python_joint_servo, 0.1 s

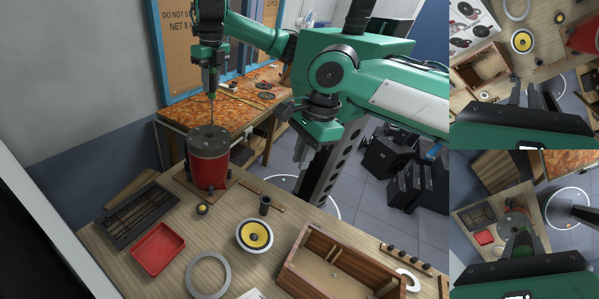R joints 109 25 -90 93 108 -97 -36, 573 -64 366, 0 0 -100, -97 -26 0, 29. L joints 99 59 -84 116 -80 100 -134, 502 283 297, 0 0 -100, -22 -98 0, 15. Torso joints 605. Base. Camera 837 516 602, -39 -69 -61, -88 46 4
right.servo_j([1.909, 0.435, -1.579, 1.625, 1.882, -1.685, -0.625])
right.gripper.move(0.029)
left.servo_j([1.725, 1.030, -1.470, 2.031, -1.397, 1.741, -2.344])
left.gripper.move(0.015)
torso.move(0.605)
base.move(0.000, 0.000, 0.000)

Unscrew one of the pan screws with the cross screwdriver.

right.servo_j([1.868, 0.431, -1.532, 1.624, 1.848, -1.716, -1.068])
right.gripper.move(0.000)
left.servo_j([1.725, 1.029, -1.470, 2.029, -1.397, 1.741, -2.344])
